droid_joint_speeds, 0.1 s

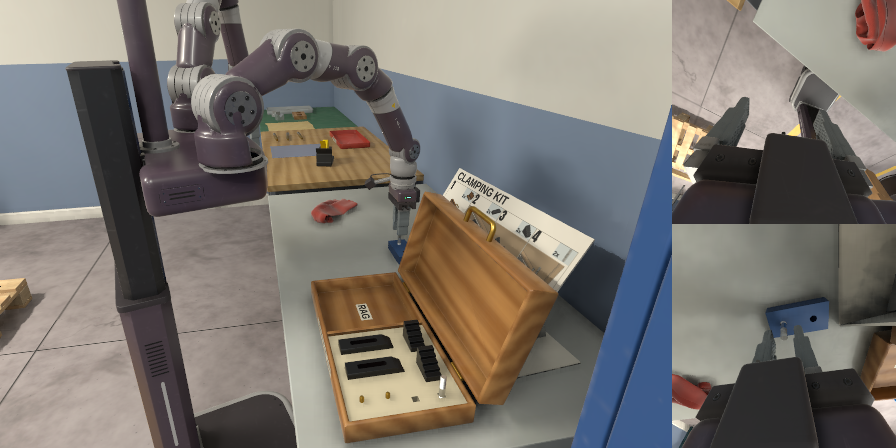R joints -12 60 29 59 0 34 28, 523 -90 73, -1 0 -100, -27 -96 1, 28. L joints 51 23 7 133 0 18 -40, 244 413 253, 0 1 -100, 18 -98 0, 94. Torso joints 882. Base. Camera -110 -999 572, 39 83 -40, 90 -44 -1

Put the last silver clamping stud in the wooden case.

[0.00, 0.06, -0.01, -0.04, 0.00, -0.01, 0.00, 0.70, 0.00, 0.00, 0.00, 0.00, 0.00, 0.00, -0.01, 0.00, 0.000, 0.000, 0.000, 0.00]
